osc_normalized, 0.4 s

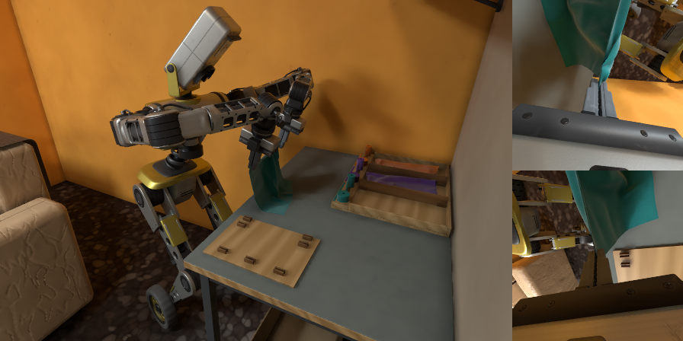R 340 31 904, -31 -1 -95, 91 28 -30, 2. L 275 236 901, -28 -9 -95, -91 -28 30, 2. Base. Camera 992 -586 1321, -65 63 -44, 70 72 -1

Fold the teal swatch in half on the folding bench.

[0.300, 0.094, 0.217, 0.067, -0.213, 0.006, 1.00, 0.318, 0.069, 0.171, 0.062, -0.226, 0.005, 1.00, 0.000, 0.000, 0.000]
